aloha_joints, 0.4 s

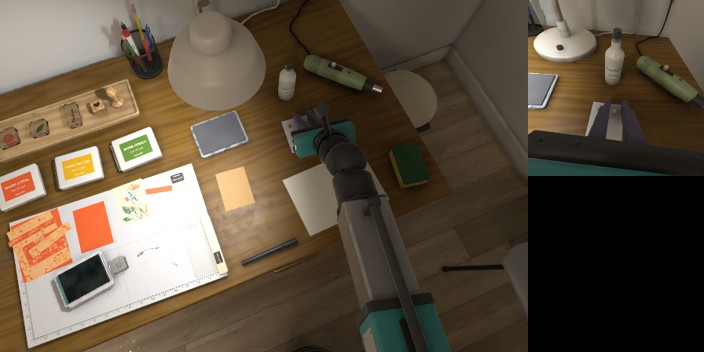R joints -30 76 150 12 -29 164, 763 450 26, 57 46 -68, 62 -78 0, 22. Torso joints 606. Camera 295 370 900, 31 12 -94, 38 -92 1
[-0.530, 1.318, 0.150, 0.216, -0.512, 2.861, 0.18, 0.606]

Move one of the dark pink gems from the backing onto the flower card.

[-0.531, 1.315, 0.151, 0.209, -0.508, 2.868, 0.18, 0.606]
